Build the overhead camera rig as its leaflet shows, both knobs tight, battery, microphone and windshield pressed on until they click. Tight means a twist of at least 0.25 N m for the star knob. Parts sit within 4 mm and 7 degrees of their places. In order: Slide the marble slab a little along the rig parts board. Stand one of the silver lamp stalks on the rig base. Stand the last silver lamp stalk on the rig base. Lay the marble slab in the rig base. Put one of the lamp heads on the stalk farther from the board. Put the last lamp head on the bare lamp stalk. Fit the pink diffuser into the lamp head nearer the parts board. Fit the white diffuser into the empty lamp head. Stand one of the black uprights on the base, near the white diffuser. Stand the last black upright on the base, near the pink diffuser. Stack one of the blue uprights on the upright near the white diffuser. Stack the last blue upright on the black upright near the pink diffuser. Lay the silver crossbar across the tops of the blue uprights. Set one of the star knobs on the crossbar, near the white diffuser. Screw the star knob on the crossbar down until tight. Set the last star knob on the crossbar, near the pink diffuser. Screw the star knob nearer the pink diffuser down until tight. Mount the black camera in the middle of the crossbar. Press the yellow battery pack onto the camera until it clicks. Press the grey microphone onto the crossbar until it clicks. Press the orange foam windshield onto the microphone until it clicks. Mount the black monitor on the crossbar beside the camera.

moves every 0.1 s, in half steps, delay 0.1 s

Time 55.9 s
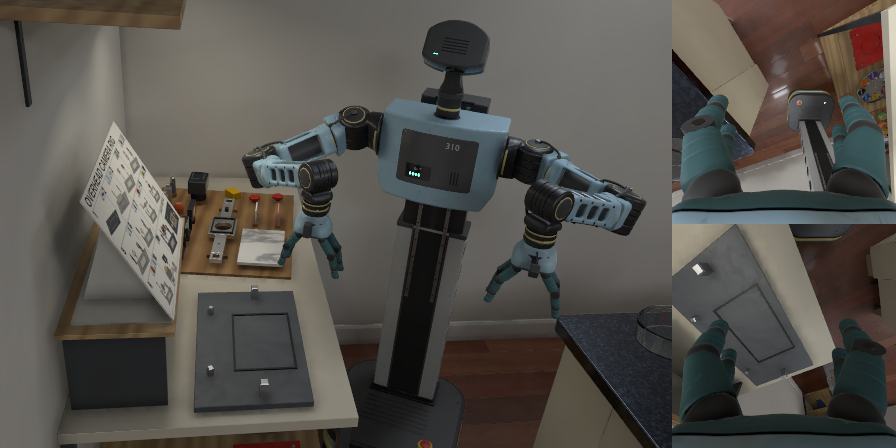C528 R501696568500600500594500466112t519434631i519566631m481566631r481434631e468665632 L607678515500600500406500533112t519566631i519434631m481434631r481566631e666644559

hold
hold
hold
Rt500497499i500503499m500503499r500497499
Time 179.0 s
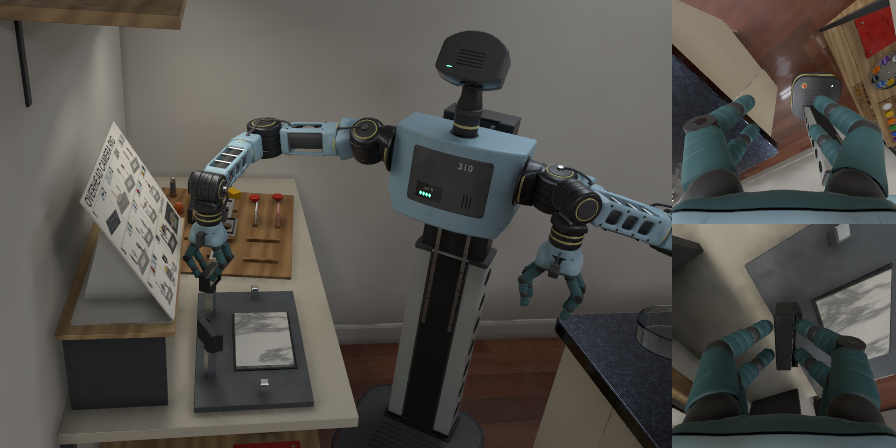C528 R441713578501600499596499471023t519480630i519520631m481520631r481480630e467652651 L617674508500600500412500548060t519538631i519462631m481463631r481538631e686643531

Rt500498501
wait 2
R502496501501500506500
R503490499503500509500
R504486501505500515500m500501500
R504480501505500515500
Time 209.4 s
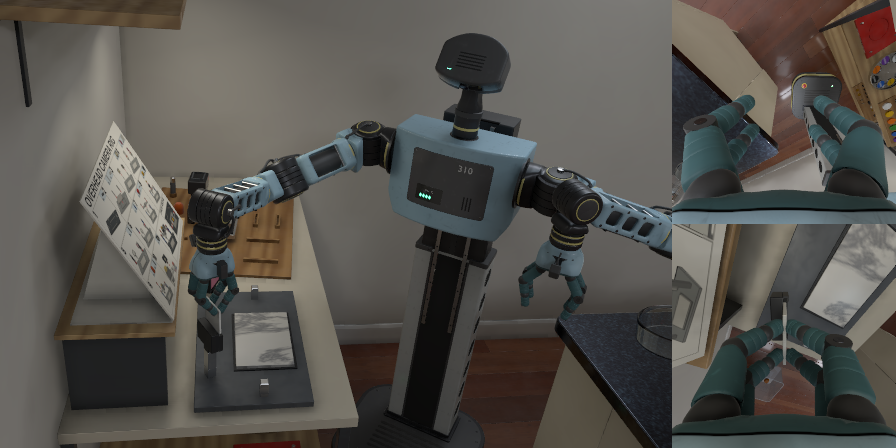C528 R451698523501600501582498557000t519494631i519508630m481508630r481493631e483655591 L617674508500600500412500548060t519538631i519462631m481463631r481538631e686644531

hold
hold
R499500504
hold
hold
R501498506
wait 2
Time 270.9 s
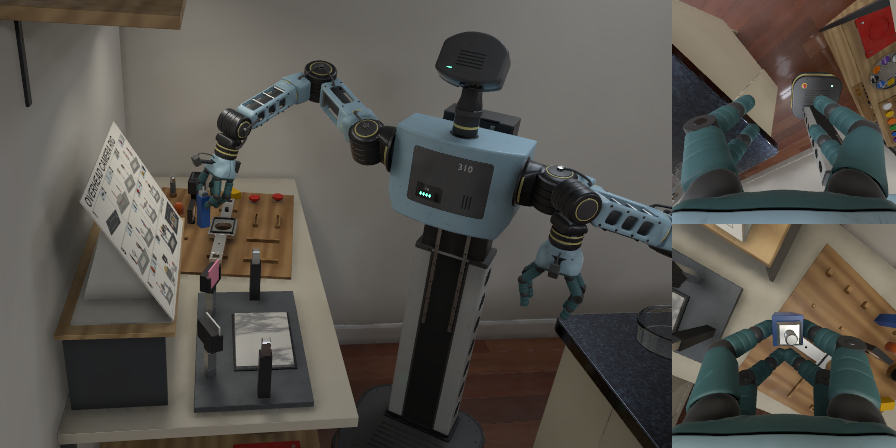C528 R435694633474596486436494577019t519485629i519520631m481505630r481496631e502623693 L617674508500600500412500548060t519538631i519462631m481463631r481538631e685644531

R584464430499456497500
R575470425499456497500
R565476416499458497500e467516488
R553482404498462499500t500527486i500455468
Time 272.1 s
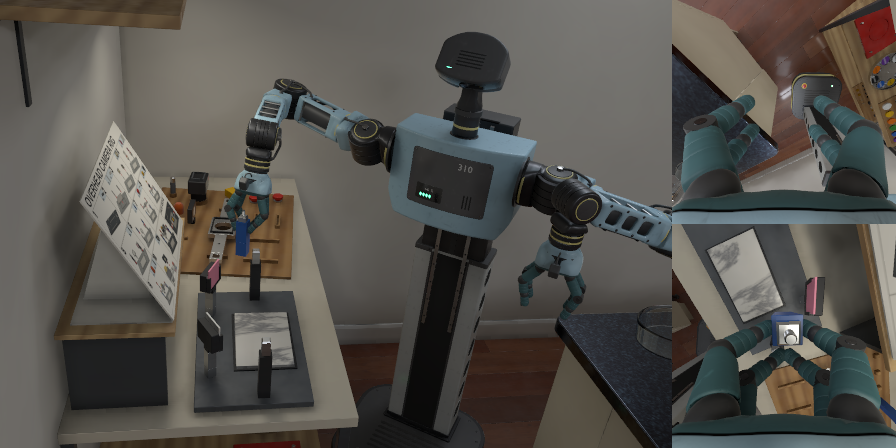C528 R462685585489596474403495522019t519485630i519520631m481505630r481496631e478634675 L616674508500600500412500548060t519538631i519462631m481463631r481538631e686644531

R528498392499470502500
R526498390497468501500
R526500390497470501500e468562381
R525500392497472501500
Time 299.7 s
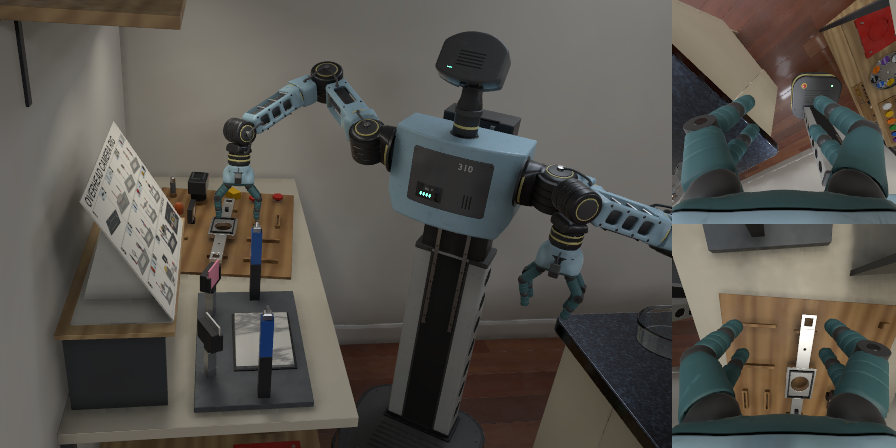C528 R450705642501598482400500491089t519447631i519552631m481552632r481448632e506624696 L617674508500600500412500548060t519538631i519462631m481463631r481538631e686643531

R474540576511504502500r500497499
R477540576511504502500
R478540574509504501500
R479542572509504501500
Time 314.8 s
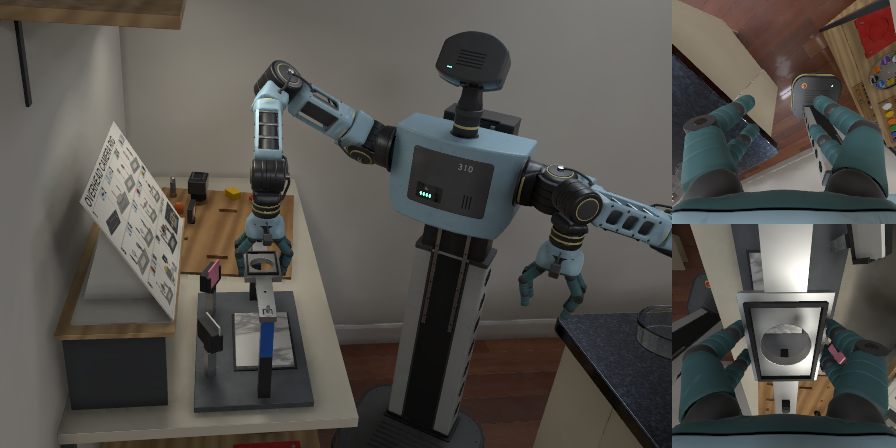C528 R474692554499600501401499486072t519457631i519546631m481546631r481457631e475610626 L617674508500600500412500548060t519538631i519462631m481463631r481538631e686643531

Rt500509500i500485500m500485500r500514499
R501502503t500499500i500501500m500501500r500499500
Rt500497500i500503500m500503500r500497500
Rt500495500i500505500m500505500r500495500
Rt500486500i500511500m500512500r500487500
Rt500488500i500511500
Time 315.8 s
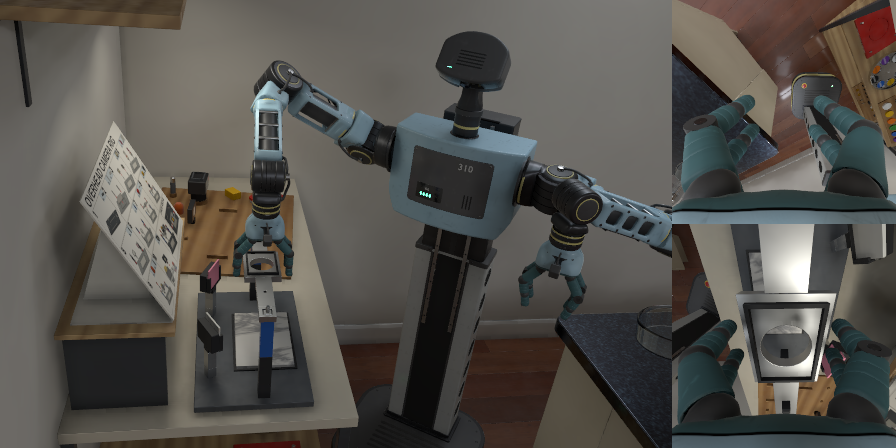C528 R474693554498600501401499486097t519443631i519557631m481557632r481444631e475610625 L617674508500600500412500548060t519538631i519462631m481463631r481538631e686643531

hold
R501486503
R501472503
R501456503
R500448507t500501500i500499500
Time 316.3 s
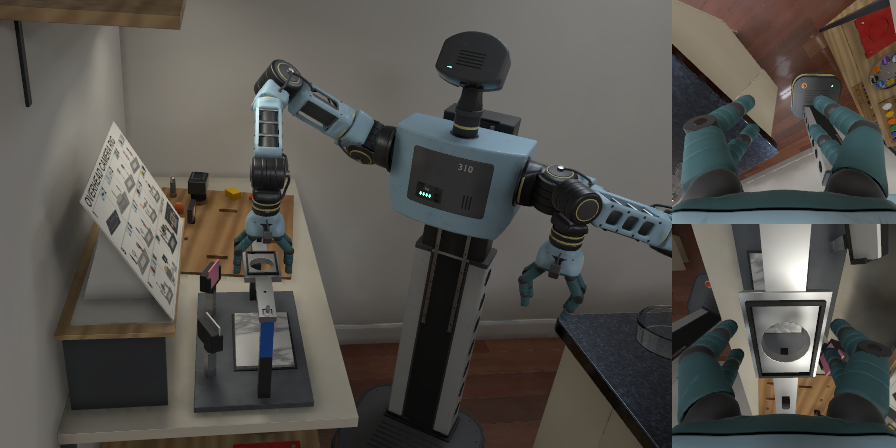C528 R474690554498600501401499486096t519444631i519557631m481556632r481444631e475609626 L617674508500600500412500548060t519538631i519462631m481463631r481538631e686643531

R497448515r500501500
R493452529500504500500t500502500i500497500m500498499r500503500
R486466551500510500500t500507501i500491501m500492501r500509501
R478480574500518500500t500504500i500496500m500497499r500504500
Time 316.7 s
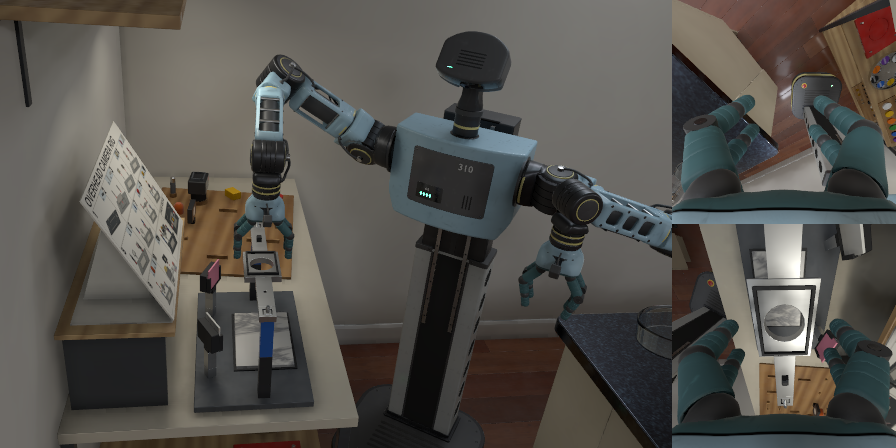C528 R473682557498600501401498487093t519445631i519555631m481555631r481445631e476607630 L617674508500600500412500548060t519538631i519462631m481463631r481538631e686643531

R473492597500522500500t500505501i500493501m500494501r500507501
R467498612500526500500t500514500i500480500m500480500r500520500e488554614
R463500622500528500500t500504500i500495500m500494500r500505500
R461500625500528500500t500513499i500482499m500481499r500518499
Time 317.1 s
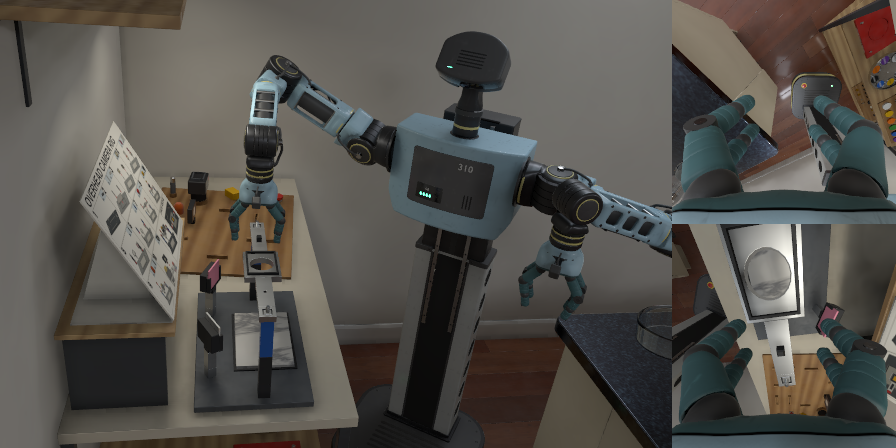C528 R468680573498600499400498500070t519456632i519542632m481543632r481458632e474611646 L617674508500600500412500548060t519538631i519462631m481463631r481538631e686643531

R467502610503524499500t500496500i500506499m500506499r500494499e497614600
R477504590503520499500t500496500m500506499e511566574
R481504576504518501500t500498500i500503499m500503499r500496499
R479502587504520501500t500500499i500503499m500502499r500497499
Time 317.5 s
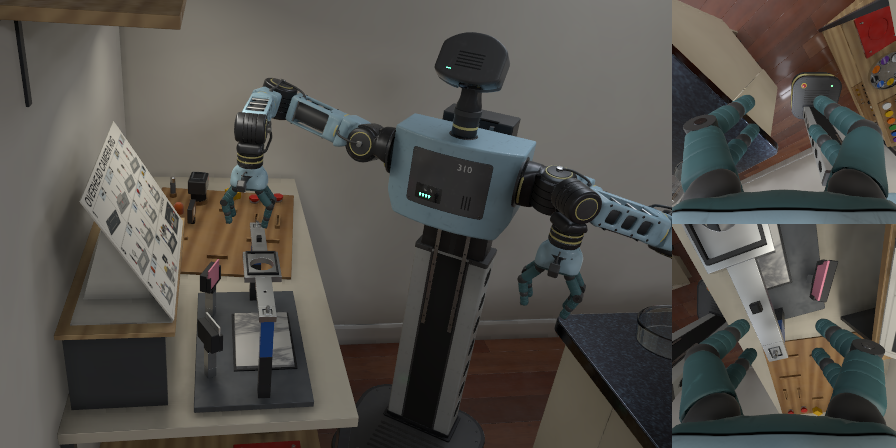C528 R462680590499600498401500514071t519455632i519542632m481543631r481458632e473629665 L616674509500600500412500548060t519538631i519462631m481463631r481538631e686644531

R473500607503524499500t500500499i500499500m500499500r500501500
R468498622500526500500t500502500i500495500m500495500r500505500
R465498627500528500500t500508500i500487499m500487499r500513499
R465502627500530500500t500506500i500492500m500492500r500508500
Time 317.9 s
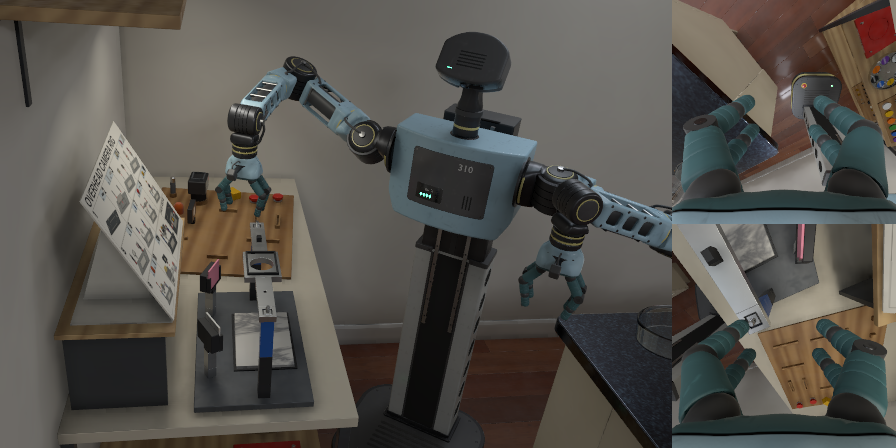C528 R457680607499600499404500527067t519457631i519540631m481540631r481460631e485618676 L617674508500600500412500548060t519538631i519462631m481463631r481538631e686644531

R466508626502530501500t500518498i500476496m500475496r500524496
R467514624502530501500t500501500i500503500m500503500r500497500
R471520625502532501500t500501500i500504500m500504500r500496500
R474524624501534498500t500494501i500511501m500511501r500489501
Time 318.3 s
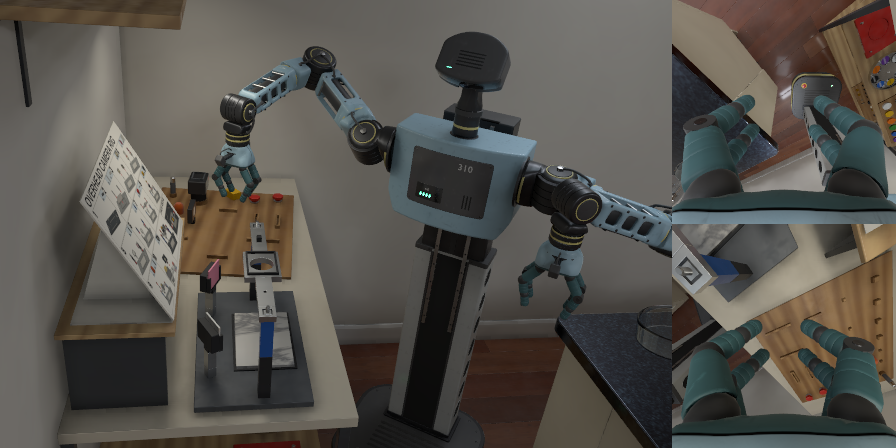C528 R450682628499600499410500543042t519468631i519527630m481527630r481473630e498612685 L617674508500600500412500548060t519538631i519462631m481463631r481538631e686644531

R477530623501538498500t500500501i500503501m500504501r500497501
R478536622502538501500t500499500i500501500r500499500
R480540623502538501500t500501500i500499500m500499500r500501500
R481544621502538501500t500503500i500496500m500495500r500504500
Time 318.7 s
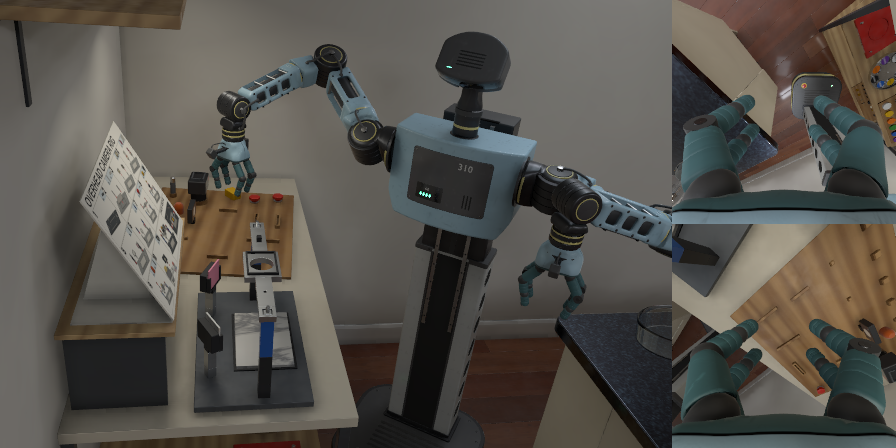C528 R446688648500600498421501562052t519466631i519534631m481534631r481466631e506611690 L617674508500600500412500548060t519538631i519462631m481463631r481538631e686644531

R481544621503538499500t500501500i500499500m500499500r500501500
R481546621503538499500t500503500i500495500m500495500r500505500
R482546622504538501500t500501500i500499500m500499500r500501500
R482546619503538502500t500503500i500496500m500496500r500504500
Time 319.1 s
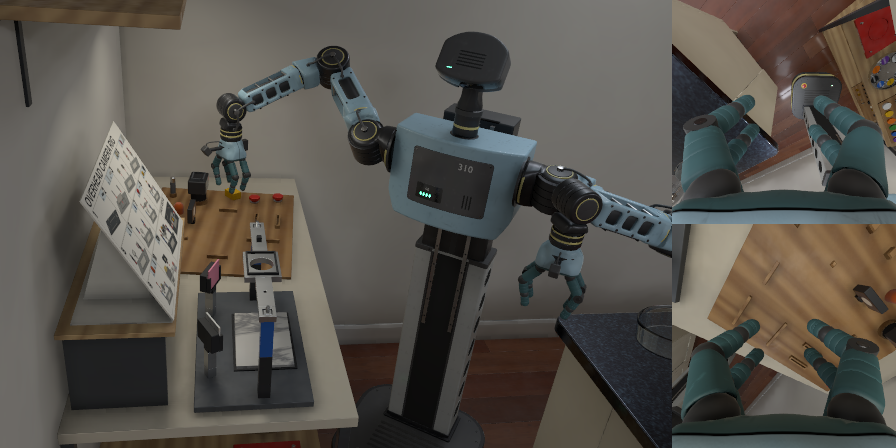C528 R442695669500600498437501578047t519468631i519531631m481531631r481469631e510613692 L617674509500600500412500548060t519538631i519462631m481463631r481538631e686644531

R482546619503538502500t500501500i500499500m500499500r500501500
R483546618502538501500t500503499i500496499m500495499r500504499
R486544620502538501500t500501500i500499500m500499500r500501500
R495544618502538501500t500503499i500496499m500495499r500504499
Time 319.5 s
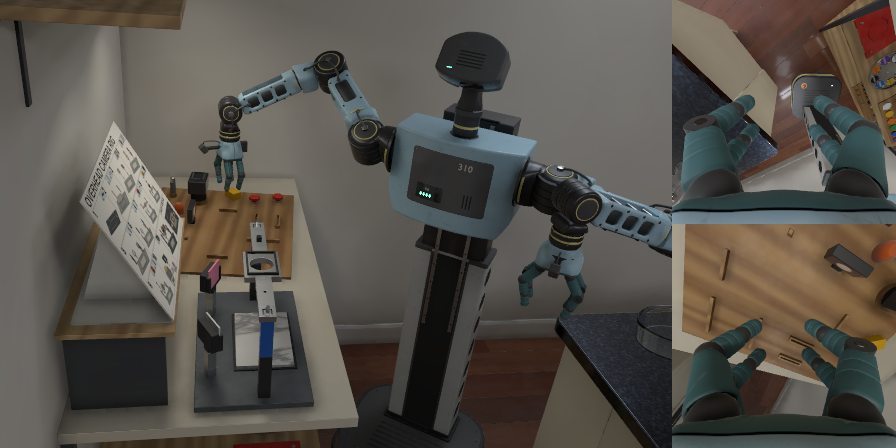C528 R439703689500600498456501590042t519470631i519529631m481528631r481471631e509616694 L617674509500600500412500548060t519538631i519462631m481463631r481538631e686644531

R504544615502538501500t500508499i500489498m500489498r500511498
R517544606503534499500t500503500i500496500m500496500r500504500e500536514
R528540597503532499500t500499501i500503501m500503501r500498501
R537536589504528501500m500507501
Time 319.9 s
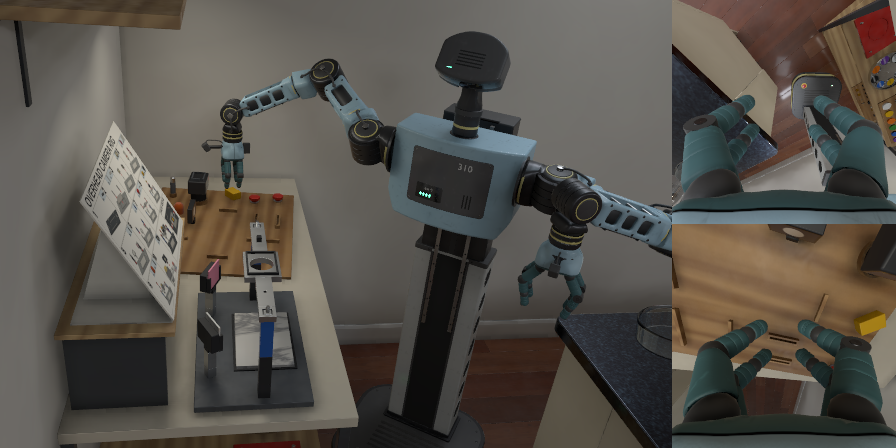C528 R439710706500600498474502597030t519476630i519522630m481521630r481478630e508622696 L616674509500600500412500548060t519538631i519462631m481463631r481538631e686644531

R547534581504526501500i500505501r500495501
R555532577502524501500
R560532573502524501500
R562532569502524501500
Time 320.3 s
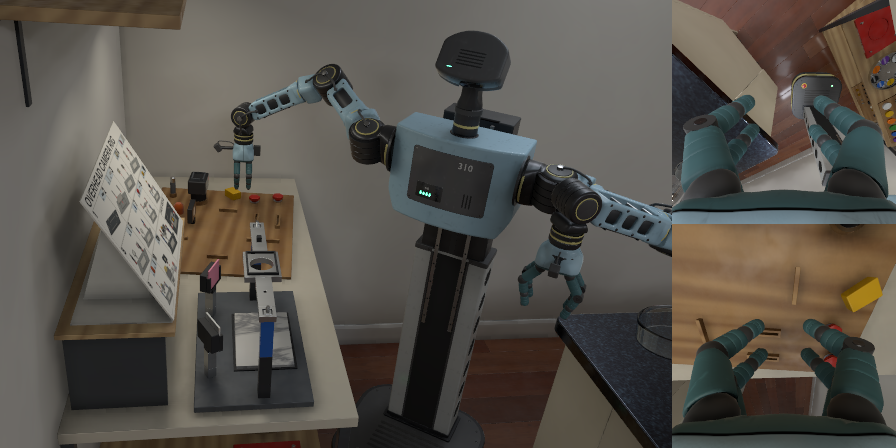C528 R447717722499600499492501600039t519472631i519528631m481528631r481472631e511627699 L617674509500600500412500548060t519538631i519462631m481463631r481538631e686643531

R564532570502524501500
R565534569501524498500
R565534569501524498500
R566534567501524498500
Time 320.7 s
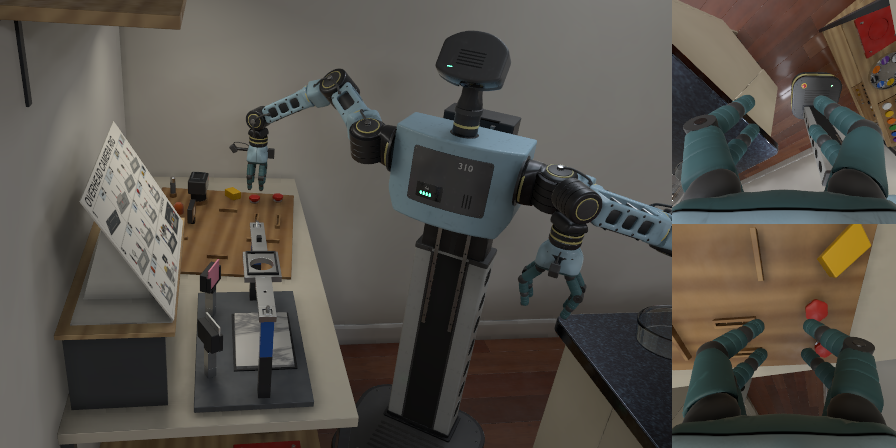C528 R458723734499600499506501600039t519472631i519528631m481528631r481472631e516630701 L617674509500600500412500548060t519538631i519462631m481463631r481538631e686643531

R564532566500524500500
R561530564500524500500
R557528556500520500500
R546522547503516499500
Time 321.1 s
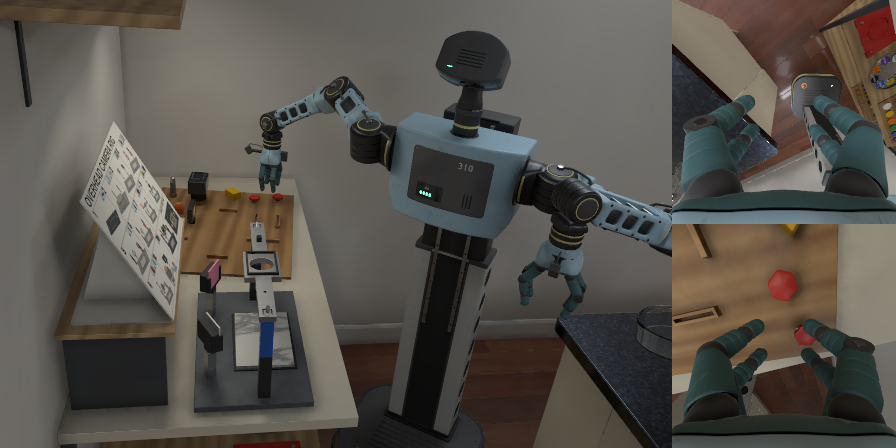C528 R468729745499600499520501598039t519472631i519528631m481528631r481472631e520636703 L617674509500600500412500548060t519538631i519462631m481463631r481538631e686643531

R535516535503512499500
R522510521503508499500
hold
hold
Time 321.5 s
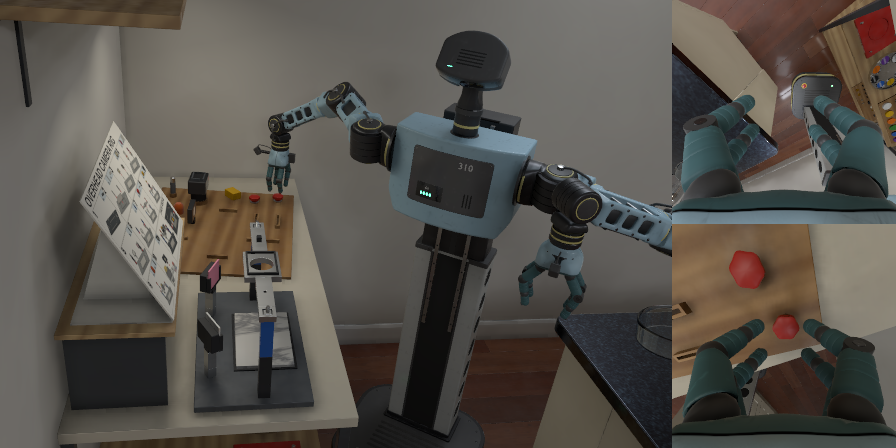C528 R474732751499600500527501596039t519472631i519528631m481528631r481472631e521640704 L617674509500600500412500548060t519538631i519462631m481463631r481538631e686643531

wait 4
R499498497
hold
hold
hold
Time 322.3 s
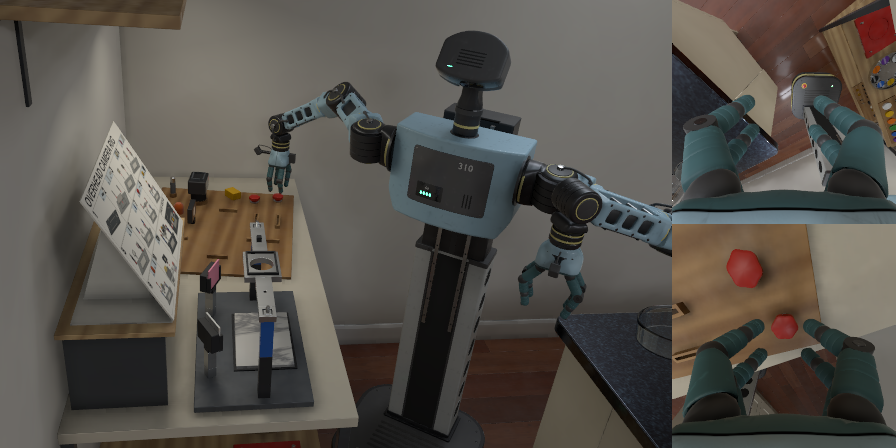C528 R474732751499600500527500596039t519472631i519528631m481528631r481472631e521640704 L617674509500600500412500548060t519538631i519462631m481463631r481538631e686643531

R500508500
R500518500
R500528500
R500530500
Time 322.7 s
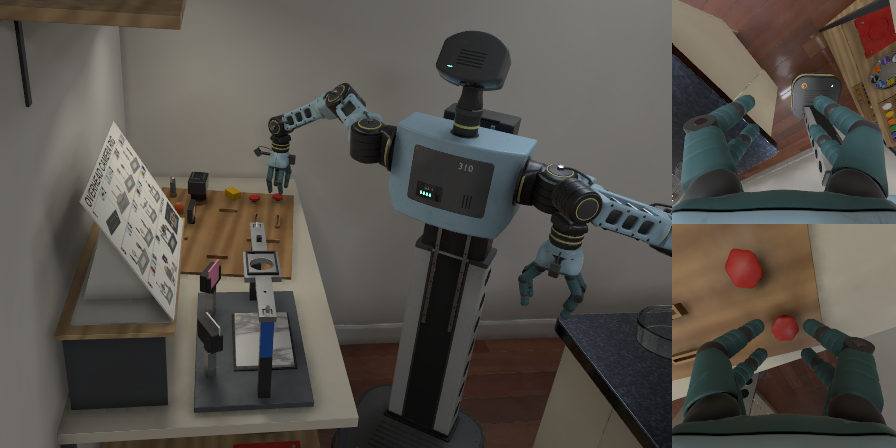C528 R474733751499600500527500596039t519472631i519528631m481528631r481472631e521641704 L617674509500600500412500548060t519538631i519462631m481463631r481538631e686643531

R501532498500502500500
R501532498
R501530498
R500526500
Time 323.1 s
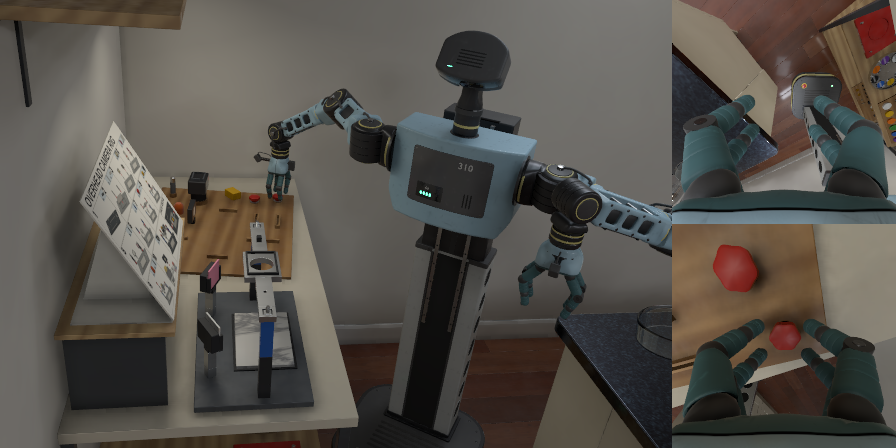C528 R474738751499600500528500596039t519472631i519528631m481528631r481472631e520645704 L617674509500600500412500548060t519538631i519462631m481463631r481538631e686643531

R500516500
hold
hold
hold
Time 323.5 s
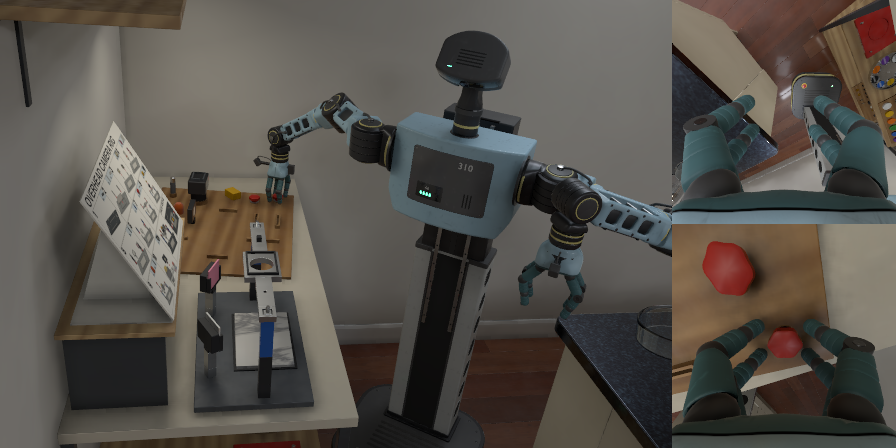C528 R474742751499600500528500596039t519472631i519528631m481528631r481472631e519648703 L617674509500600500412500548060t519538631i519462631m481463631r481538631e686643531

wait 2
Rt500506500i500495500m500495500r500505500
hold
Ri500495500r500505500
Rt500506500i500495500m500495500r500505500
Rt500506500i500495500m500496500r500505500
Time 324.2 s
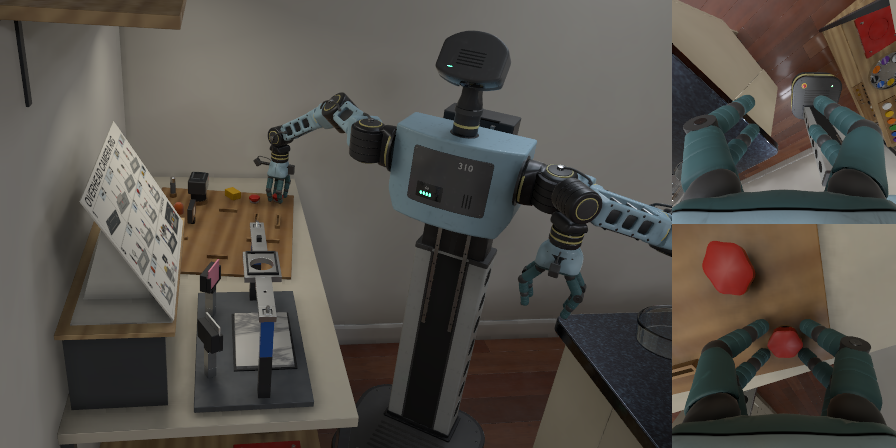C528 R474742751499600500528500596030t519478631i519524631m481524631r481476631e519648703 L617674509500600500412500548060t519538631i519462631m481463631r481538631e686643531

Rt500506500i500495500m500496500r500505500
Rt500506500i500495500m500496500r500505500
Rt500506500i500495500m500496500r500505500
Rt500501500i500495500m500496500r500505500
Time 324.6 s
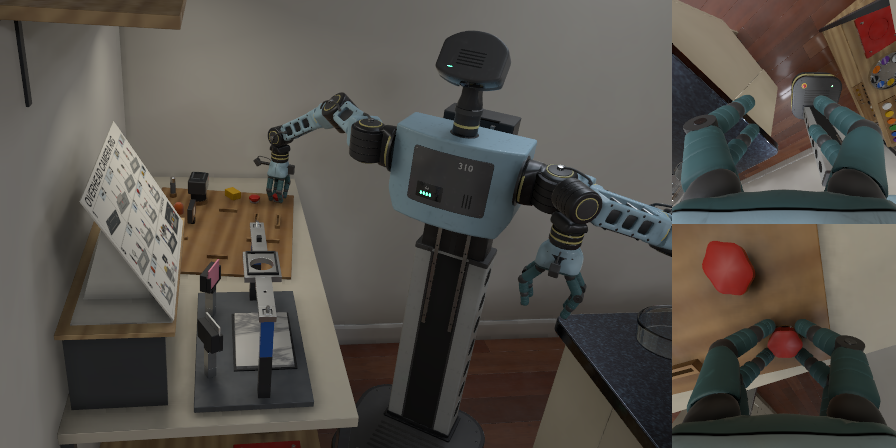C528 R474742751499600500528500596018t519484631i519519631m481520631r481482631e519648703 L617674509500600500412500548060t519538631i519462631m481463631r481538631e686643531

Rt500502499i500499500m500499500r500501500
Rt500513494i500481492m500482493r500518492
Rt500525487i500466480m500466481r500533480
Rt500525486i500464477m500464479r500535478
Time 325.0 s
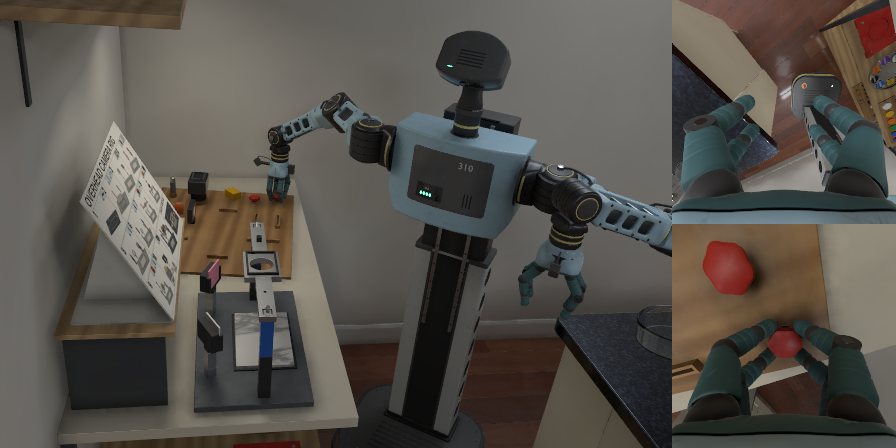C528 R474742751499600500528500596014t519486631i519517631m481518631r481484631e519648703 L617674509500600500412500548060t519538631i519462631m481463631r481538631e686643531

Rt499521489i500468481m500469482r500530482
Rt498519490
Ri500472484m500472484
Rt498506496r500534481
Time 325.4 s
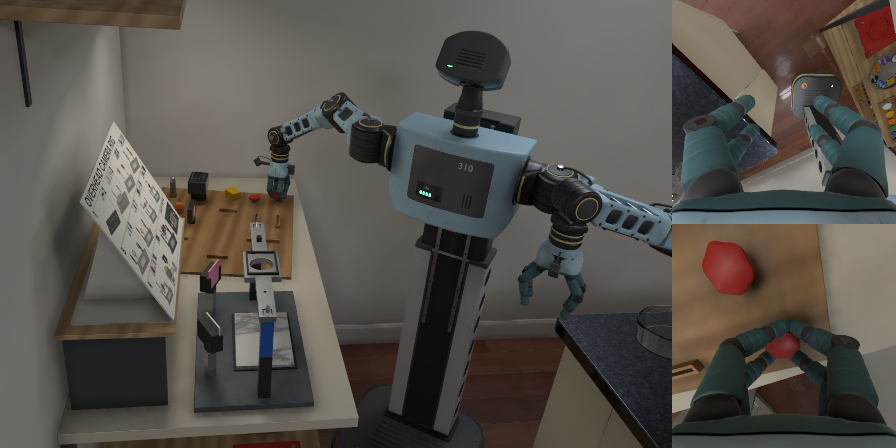C528 R474742751499600500528500596000t520501624i519510628m481511629r481483631e519648703 L617674509500600500412500548060t519538631i519462631m481463631r481538631e686643531

Rt498502500m500478487
hold
hold
Rt499499501i500479488m500482490r500533483
